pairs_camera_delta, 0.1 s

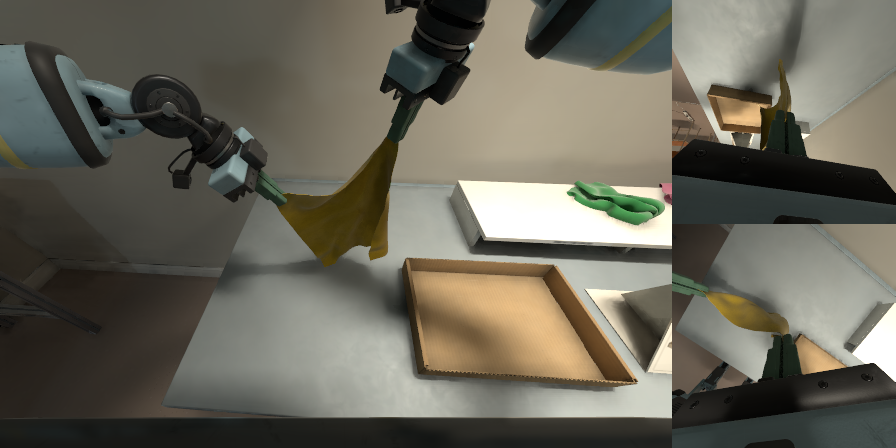R 97 -145 375, -15 48 86, 71 -55 43, 2. L -108 -51 451, 51 48 71, -6 -81 59, 2. Base. Head 0 46. Camera 572, 0 -70 -72

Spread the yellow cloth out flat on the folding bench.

R: position x=-1 y=+6 z=+12 rotation rx=+1.5 ry=-5.2 rz=-6.1 grip=+1 | L: position x=-12 y=-9 z=+0 rotation rx=+0.5 ry=-4.6 rz=+3.8 grip=-1 | base forward=+0 left=+0 turn_left=+0.0
